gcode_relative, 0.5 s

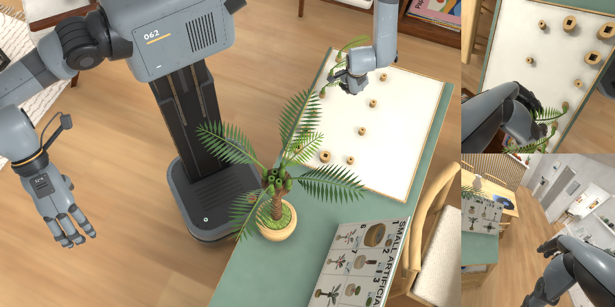R 424 -361 556, 0 0 -100, 100 0 0, 96, tips 17 -13 122, 29 106 123, 6 107 125, -18 107 121. L 176 468 148, -76 0 -64, -61 -33 72, 18, tips 17 -31 123, 25 -65 124, 6 -66 125, -14 -67 121. Base. Camera 867 -143 1417, -43 12 -89, 42 90 -8

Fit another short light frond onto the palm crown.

T2 G91 G1 X-3.1 Y0.0 Z-1.9 A0.0 B0.0 C0.0 S13.0
T2 M100 (thumb) -0.1 -5.4 -0.1
T2 M100 (index) -1.0 6.4 -0.5
T2 M100 (middle) 0.0 3.2 -0.1
T2 M100 (ring) 0.4 4.6 0.0
